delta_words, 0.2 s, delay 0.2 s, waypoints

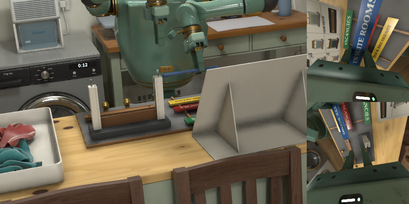R -7 403 1632, 0 100 0, 26 0 -97, 24. L 127 537 1726, 12 89 -45, -23 46 86, 35. Camera 1550, -2 35 94, 100 7 0

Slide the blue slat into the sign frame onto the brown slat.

R left 1 tipaway 0 L left 8 up 25 near 28 tipnear 16 tipright 4 close 35
